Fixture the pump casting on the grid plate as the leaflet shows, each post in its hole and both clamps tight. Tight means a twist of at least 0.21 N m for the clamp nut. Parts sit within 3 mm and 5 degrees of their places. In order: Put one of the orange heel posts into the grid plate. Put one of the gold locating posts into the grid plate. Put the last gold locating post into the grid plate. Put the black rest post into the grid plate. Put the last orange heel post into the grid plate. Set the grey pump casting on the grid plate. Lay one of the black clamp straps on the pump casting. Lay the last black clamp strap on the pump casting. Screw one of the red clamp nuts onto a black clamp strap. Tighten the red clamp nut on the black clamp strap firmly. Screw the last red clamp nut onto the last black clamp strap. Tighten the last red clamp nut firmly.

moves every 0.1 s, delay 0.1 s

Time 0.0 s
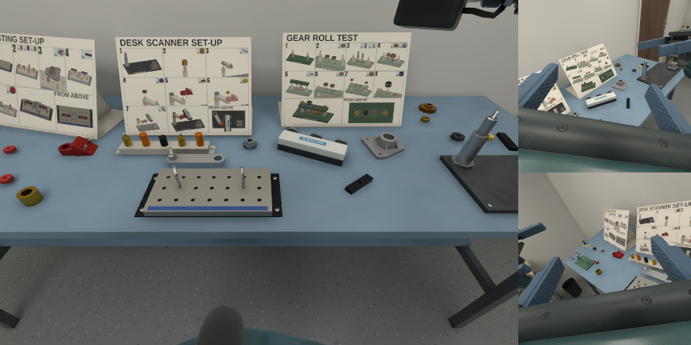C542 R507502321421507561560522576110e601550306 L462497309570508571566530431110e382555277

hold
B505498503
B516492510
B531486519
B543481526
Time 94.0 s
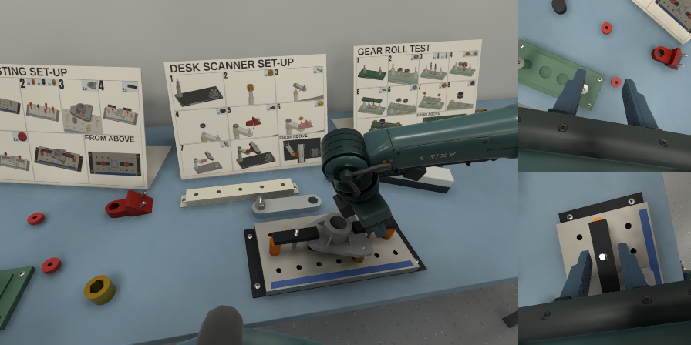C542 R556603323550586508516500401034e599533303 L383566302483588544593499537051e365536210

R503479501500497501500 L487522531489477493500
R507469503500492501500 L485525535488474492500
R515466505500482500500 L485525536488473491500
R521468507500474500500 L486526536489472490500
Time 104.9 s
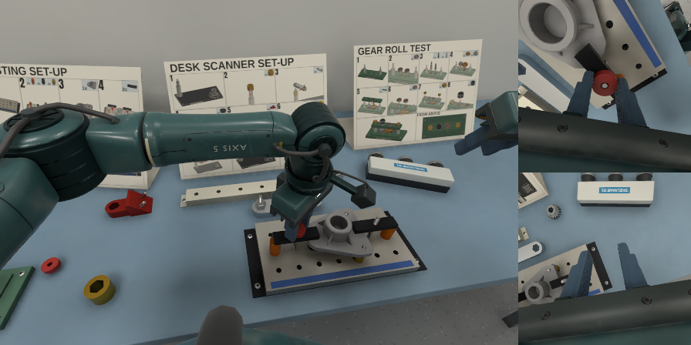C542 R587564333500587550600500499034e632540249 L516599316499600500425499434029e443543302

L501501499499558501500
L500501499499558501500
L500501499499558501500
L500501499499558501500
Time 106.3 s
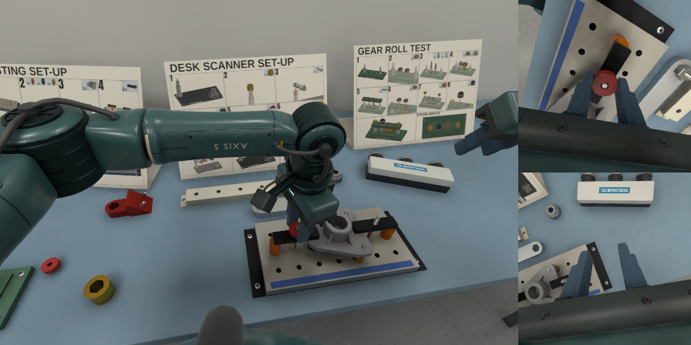C542 R587564333500587550600500499034e632540249 L516600316499600500460499591029e443541302

hold
L500500500500500500510
hold
hold
hold
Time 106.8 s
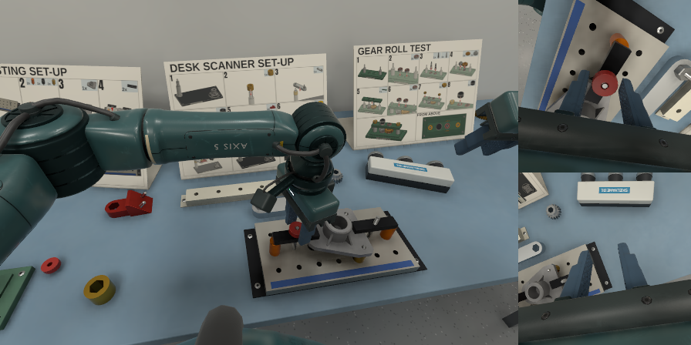C542 R587564333500587550600500499034e632540249 L516600316499600500460499592039e443541302

L500500500500498500500
L500500500501482500500
L500501500501461500500
L500501500500449500500
L500501500500446500500
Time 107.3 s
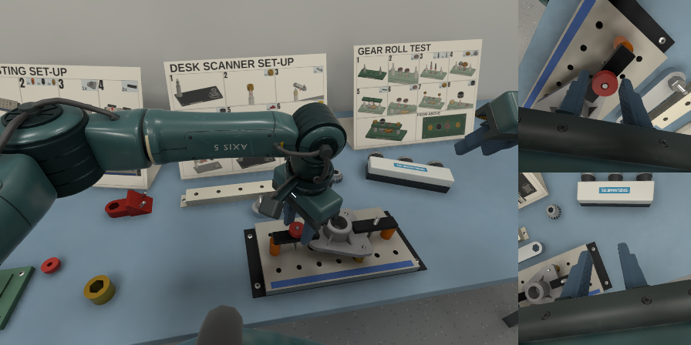C542 R587564333500587550600500499034e632540249 L516600316498600501437498578039e443541302

L500500499500446500500
L500500499501445500500
L500500500501445500500
L500500500500446500500
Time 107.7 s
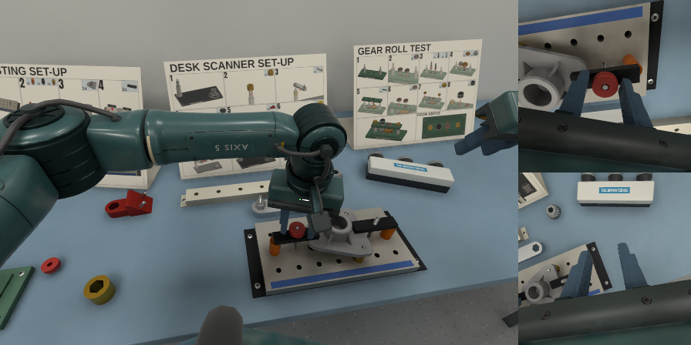C542 R587564333500587550600500499034e632540249 L516600316498600500401498511039e443542302

L500500500500446499500
L500500500501445500500
L500500500501445500500
L500500500500446500500
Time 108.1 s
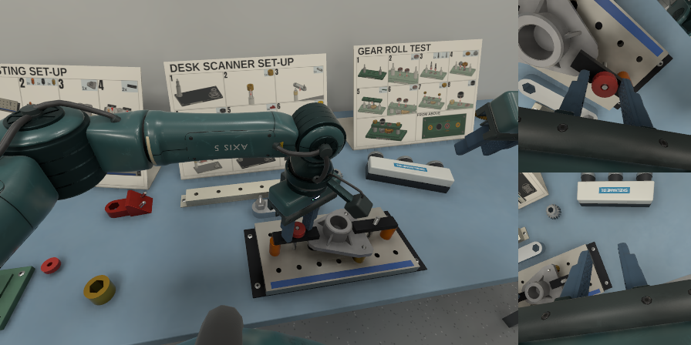C542 R587564333500587550600500499034e632540249 L516600316498600500422498437039e443542302

L500500500500446499500
L500500500501445500500
L500499500501445500500
L500499500501445500500
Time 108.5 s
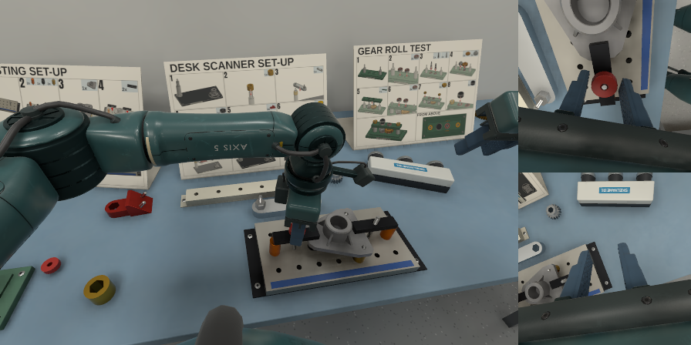C542 R587564333500587550600500499034e632540249 L516600316499600499489499401039e443542302

L500500500500446500500
L500500500500446500500
L500500500501446500500
L500500500501445500500
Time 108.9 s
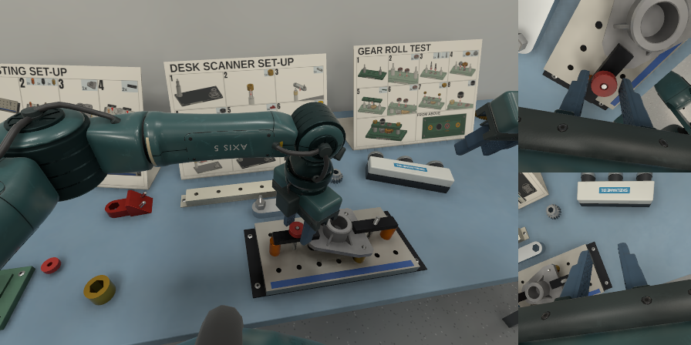C542 R587564333500587550600500499034e632540249 L516600316499600499562500422039e443542302

L500500500501445500500
L500500501500445500500
L500500500500446500500
L500500500501446500500
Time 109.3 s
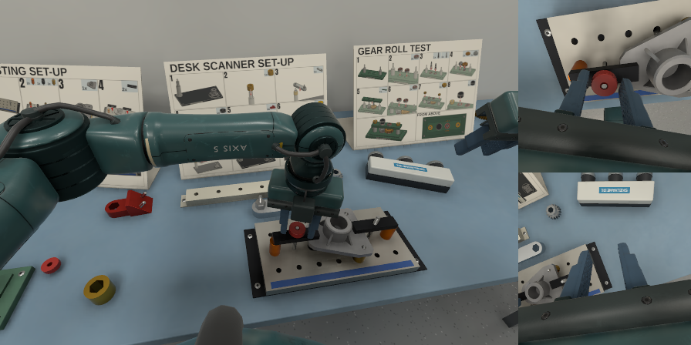C542 R587564333500587550600500499034e632540249 L516600316499600500599501489039e443543302

L500500500501445500500
L500500500501445500500
L500500500500445500500
L500500500500447500500e501504500
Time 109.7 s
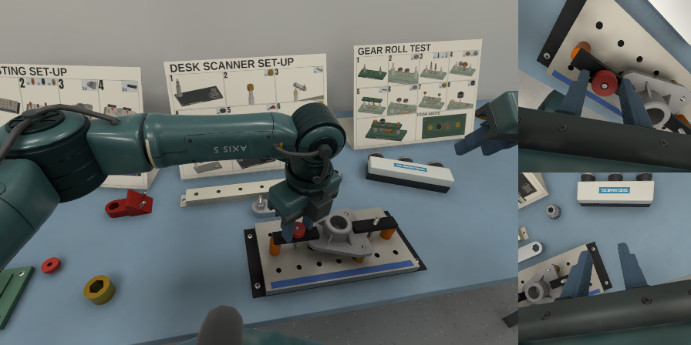C542 R587564333500587550600500499034e632540249 L516600316499600500578501563039e443543302

L500500500500463500500
hold
L500499500500497500500
L500500500500500500462
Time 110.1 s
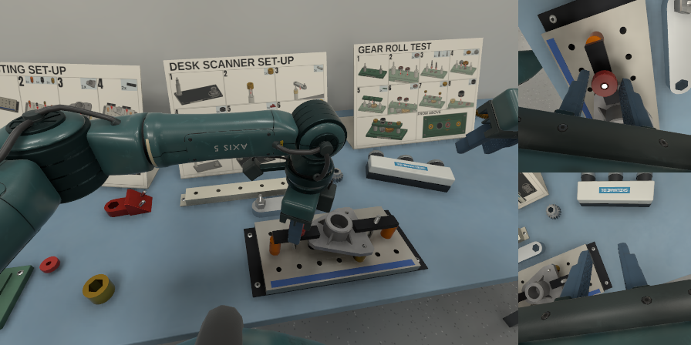C542 R587563333500587550600500499034e632540250 L516599316498600500536501593039e443543302

hold
hold
hold
hold
hold
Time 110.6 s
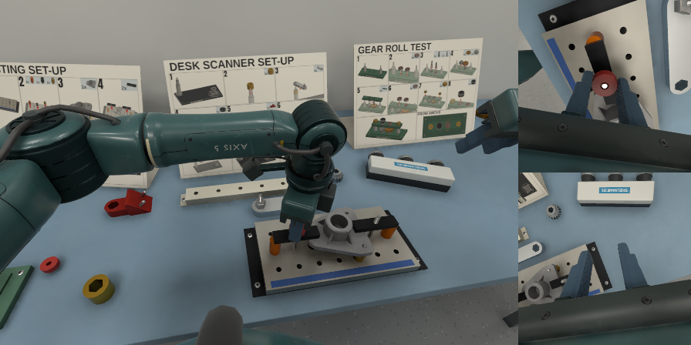C542 R587563333500587550600500499034e632540250 L516599316498600500536501593029e443543302

L500500500500501500500
L500500500500518500500
L500500500500539500500
L500500500500551500500
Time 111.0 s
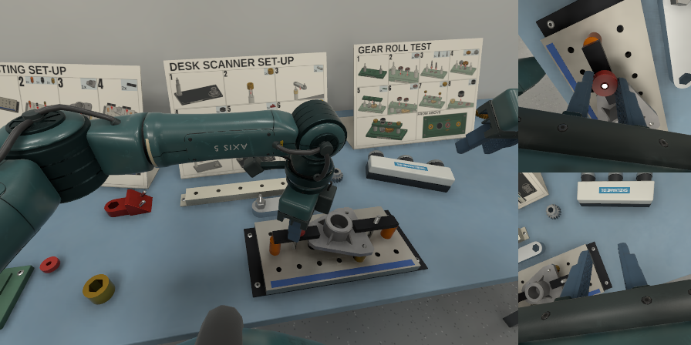C542 R587563333500587550600500499034e632540250 L516599316498600500551501586029e443543302

L500500500500554500500
L500500500499554500500
L500500500499555500500
L500500500499555500500
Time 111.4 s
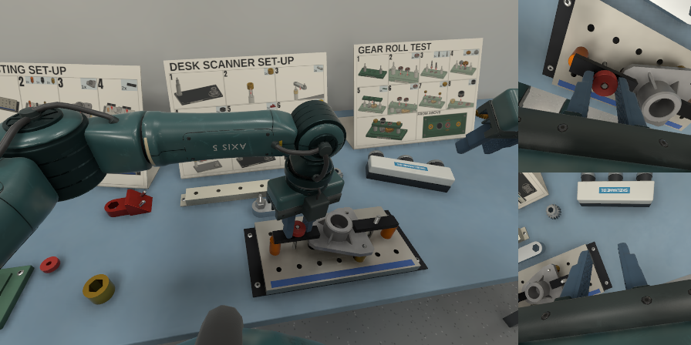C542 R587563333500587550600500499034e632540250 L516599316499600500597501526029e443543302

L500500500499555500500
L500500500499554500500
L500500500500554501500
L500500500500555501500
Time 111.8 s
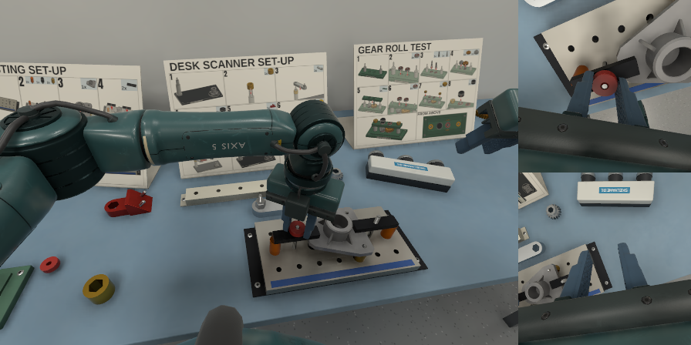C542 R587563333500587550600500499034e632540250 L516599316499600500587501450029e443542302

L501500500499555500500
L501500500499555501500
L501500500500555500500
L501500500500555500500
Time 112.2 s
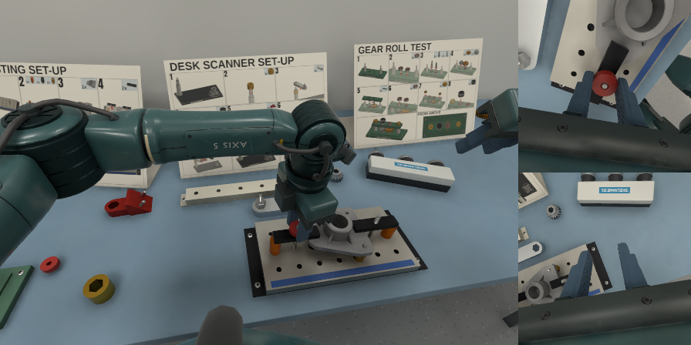C542 R587563333500587550600500499034e632540250 L516599316498600499526500403029e443542302

L501500500499555500500
L501500500499555500500
L501500499499555500500
L501500499499554500500
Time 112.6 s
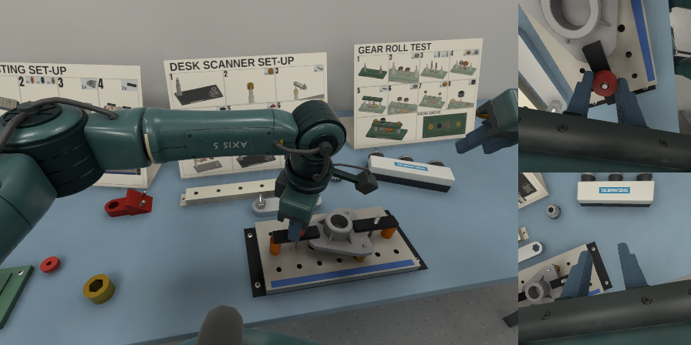C542 R587563333500587550600500499034e632540250 L516599316498600500450499414029e443541302

L500500499499554501500
L500500499499555501500
L500500499499555501500
L500500499499555501500
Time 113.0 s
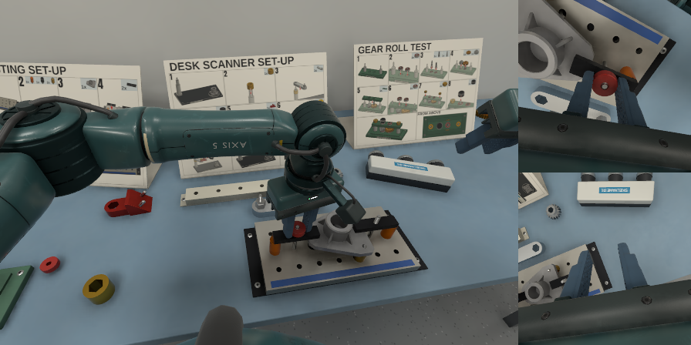C542 R587563333500587550600500499034e632540249 L516599316499600501403499474029e443541302

L500500499499555501500
L500500499499555501500
L500500499499555502500
L500500499499555502500
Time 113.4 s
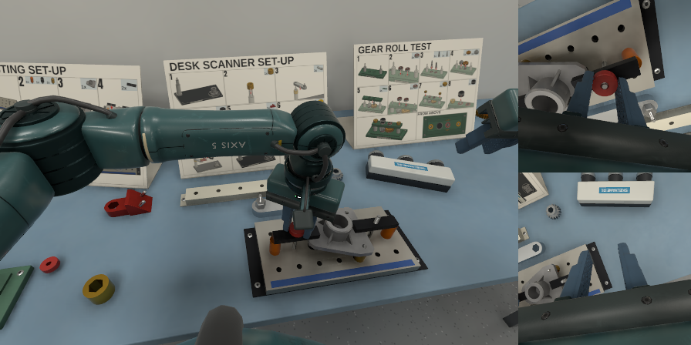C542 R587563333500587550600500499034e632540249 L516599316499600500414499551029e443541302

L500500499500553501500
L500500500500537501500
L500500500500516501500
hold
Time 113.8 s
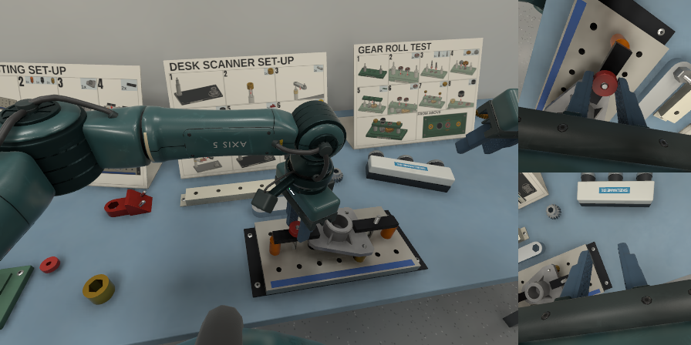C542 R587563333500587550600500499034e632540249 L516599316499600500459499591029e443540302

hold
L500500500500500500510
hold
hold
hold
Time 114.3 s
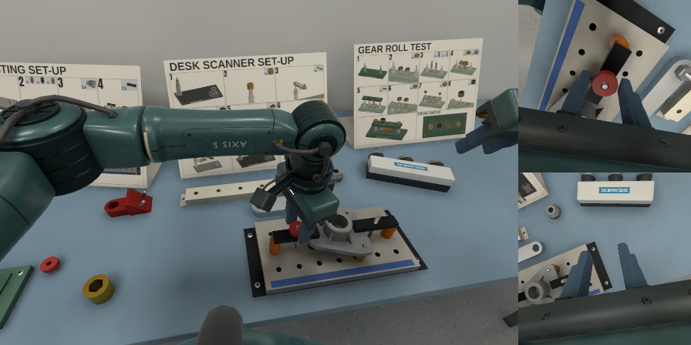C542 R587563333500587550600500499034e632540250 L516599316499600500460500592039e443540302

L500500500501492501500
L500500500501472500500
L500500500500454500500
L500500500500446500500
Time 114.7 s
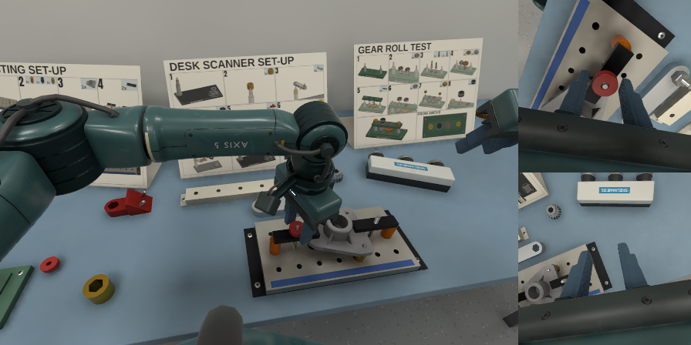C542 R587563333500587550600500499034e632540250 L516599316498600501445498584039e443540302

L500500500500446500500
L500500499501446500500
L500500500501445499500
L500500500501445499500
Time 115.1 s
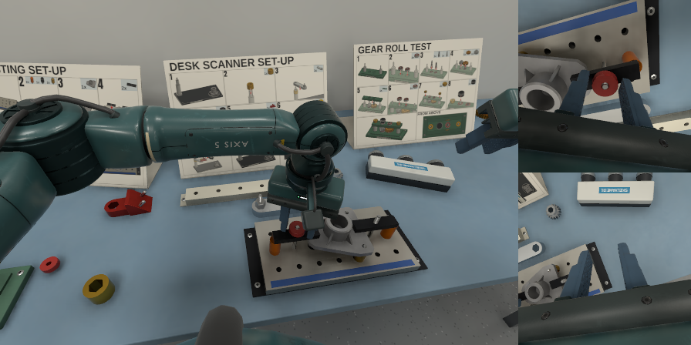C542 R587563333500587550600500499034e632540250 L516599316498600500402498521039e443540302

L500500500500445499500
L500500500500446500500
L500500500500446500500
L500500500500445500500
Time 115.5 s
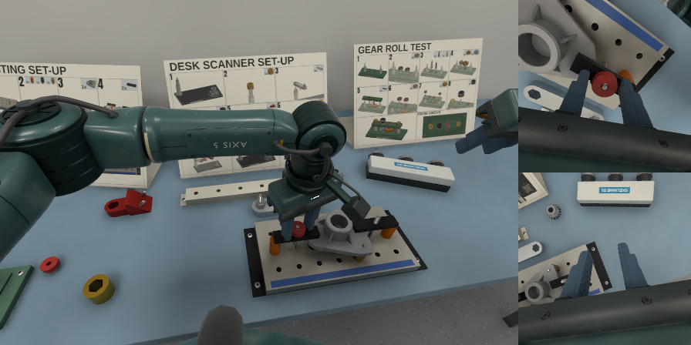C542 R587563333500587550600500499034e632540250 L516599316498600500416499446039e443541302

L500500500501445499500
L500500500501446500500e500503500
L500499500500446500500
L500500500500445500500
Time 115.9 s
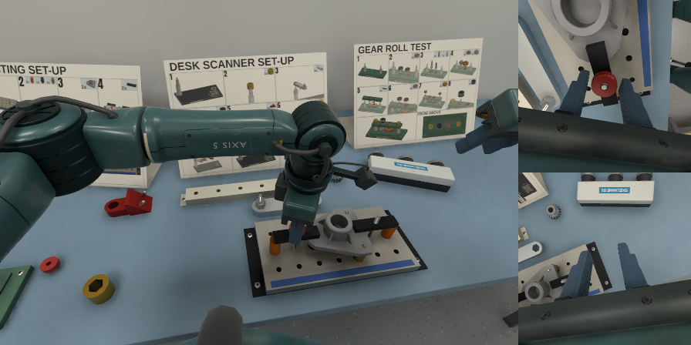C542 R587563333500587550600500499034e632540250 L516599316499600500479500402039e443541302

L500500500501445500500
L500500500501446500500
L500500500501446499500
L500500500500445499500
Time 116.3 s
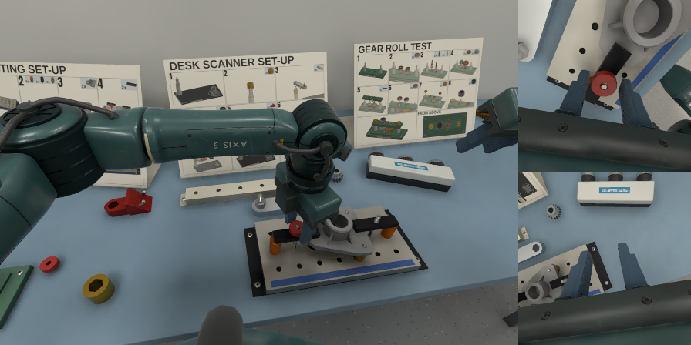C542 R587563333500587550600500499034e632540250 L516599316499600500554501416039e443541302

L500500500500445500500
L500500500500445500500e500504499
Re500496499 L500500500501446500500
L500500500501446500500
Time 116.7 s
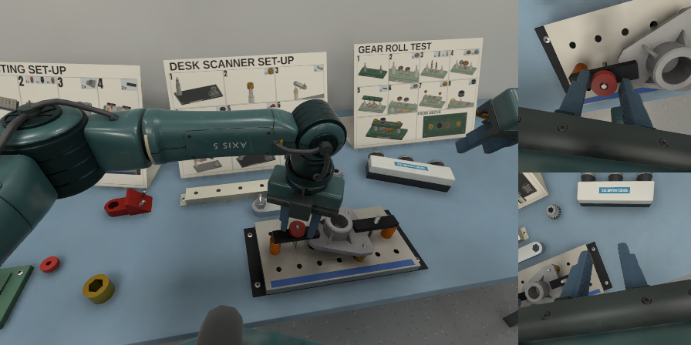C542 R588563333500587550600500499034e632539249 L516599316499600500598501479039e443542302

L499501500500446500500
L500499501500445500500
L500500500500445500500
L500500500501445500500
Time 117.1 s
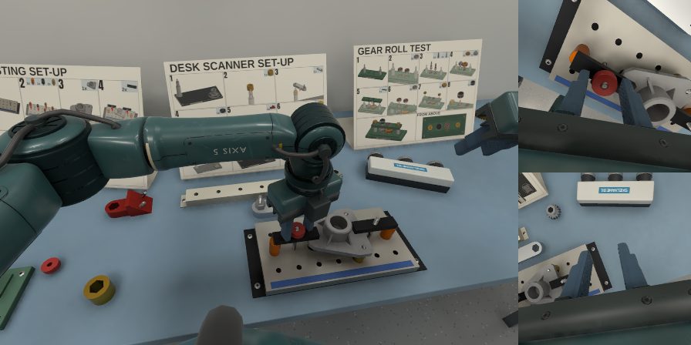C542 R587564333500587550600500499034e632540249 L516600316499600500584501554039e443545302

L500500500501454500500
L500500500500474500500
hold
L500500499500499500500
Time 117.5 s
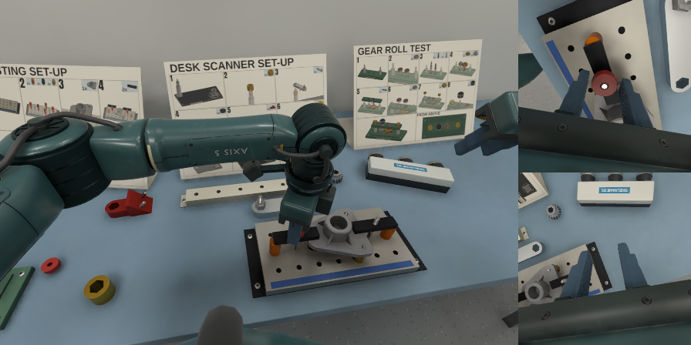C542 R587564333500587550600500499034e632540249 L516600316498600501537500593039e443545302

L500500499500500500462
hold
hold
hold
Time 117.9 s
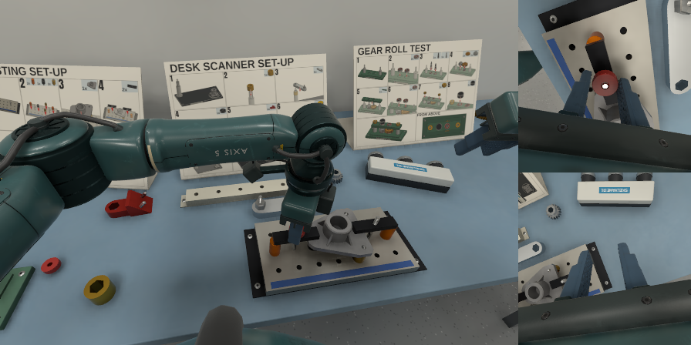C542 R587564333500587550600500499034e632540249 L516600316498600501536500593030e443545302

hold
hold
L500500500500509500500
L500500500500529500500
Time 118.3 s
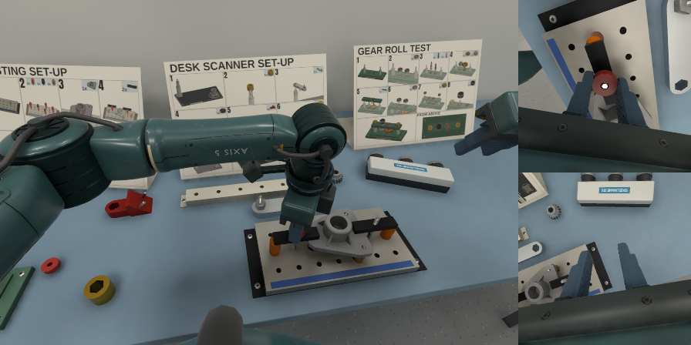C542 R587564333500587550600500499034e632540249 L516600316498600500537500593029e443545302

L500500500500546500500
L500500500499553500500
L500500500499554500500
L500500500499555500500
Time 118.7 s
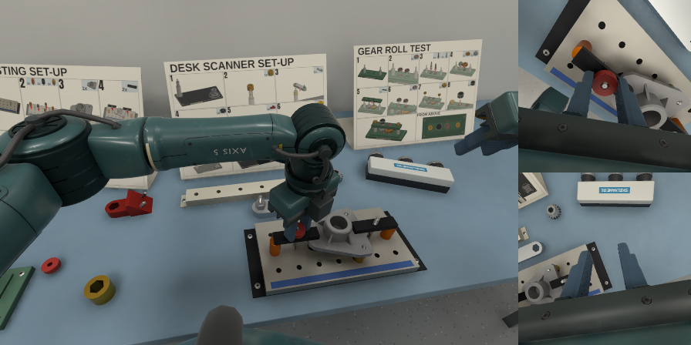C542 R587564333500587550600500499034e632540249 L516600316499600501585501552029e443545302

L500500500500555501500
L500500500500554501500
L500500500499554501500
L500500500499555501500
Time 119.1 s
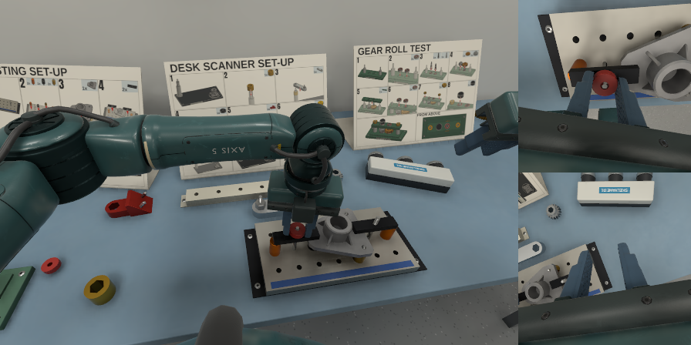C542 R587564333500587550600500499034e632540249 L516600316499600501597501477029e443544302

L500500500500555501500
L501500500500555501500
L501500500500555501500
L501500500500554500500
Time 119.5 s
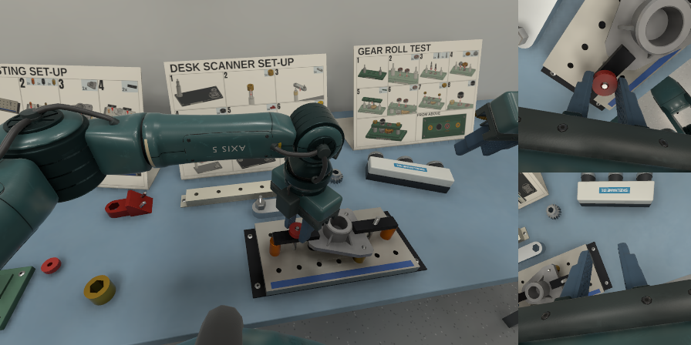C542 R587564333500587550600500499034e632540249 L516600316499600500552500415029e443543302

L501500500500554500500
L501500500500555500500
L501500500500555500500
L501500500500555501500
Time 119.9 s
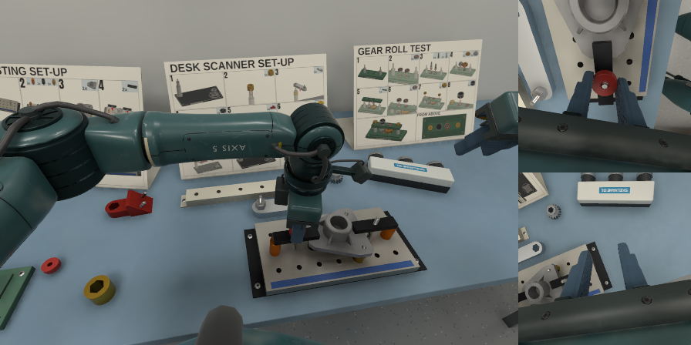C542 R587564333500587550600500499034e632540249 L516600316499600500477500403029e443542302

L501500499500554501500
L501500499499555501500
L501500499499555500500
L500500499499555500500
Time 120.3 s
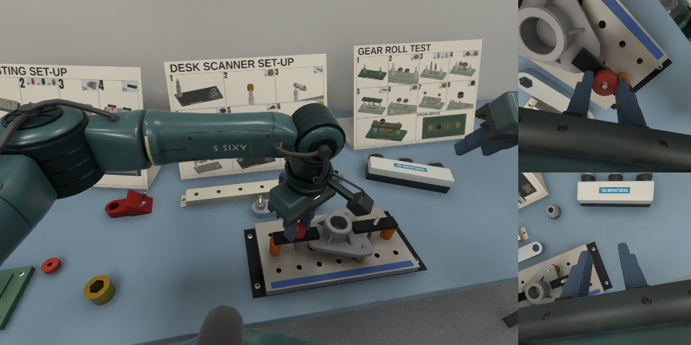C542 R587564333500587550600500499034e632540249 L516600316499600500415499448029e443542302

L500500499499555501500
L500500499499555501500
L500500499499555501500
R500500500 L500500499499554502500
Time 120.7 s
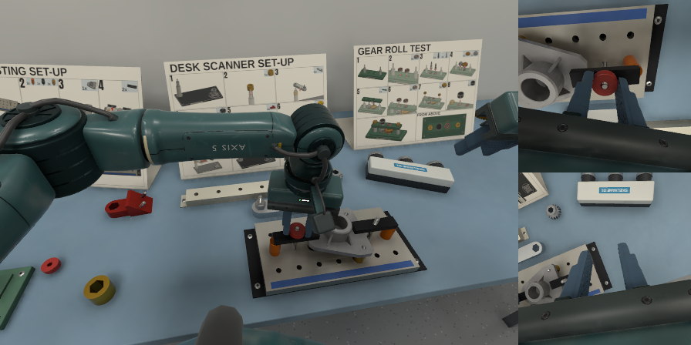C542 R587564333500587550600500499034e632540249 L516600316499600501403499523029e443541302

L500500499499554502500
L500500499500555501500
L500500499500547501500
L500500500500527501500
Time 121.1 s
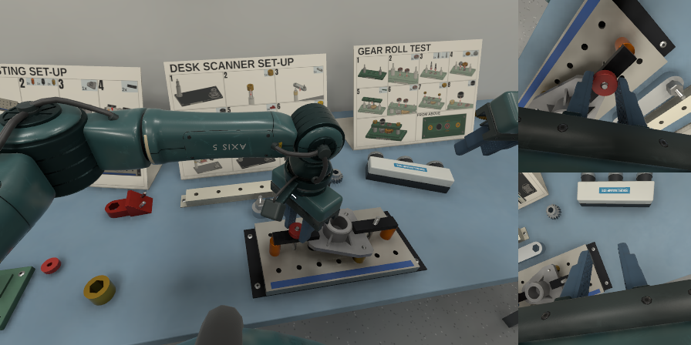C542 R587564333500587550600500499034e632540249 L516600316499600500447499585029e443541302

hold
hold
L500500500500500501510
hold
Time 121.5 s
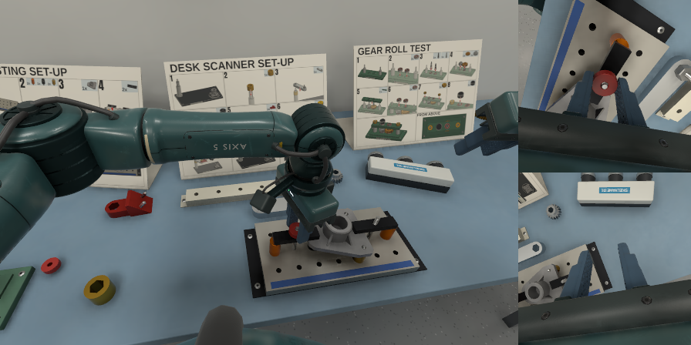C542 R587564333500587550600500499034e632540249 L516600316499600500460500592029e443541302

hold
hold
L500500500500498500500
L500500500501482500500
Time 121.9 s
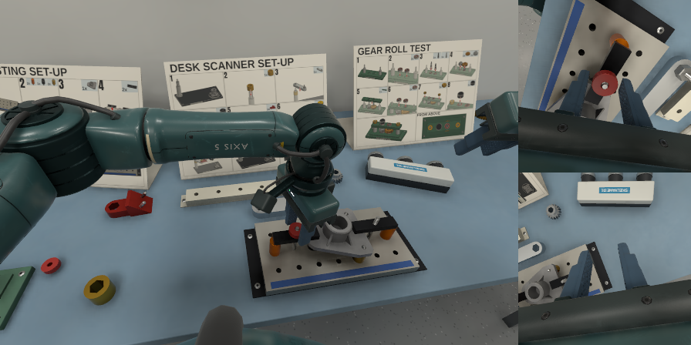C542 R587564333500587550600500499034e632540249 L516600316498600500460499592039e443541302

L500500500501461500500
L500500500500449500500
L500500500500446499500
L500500500500446499500
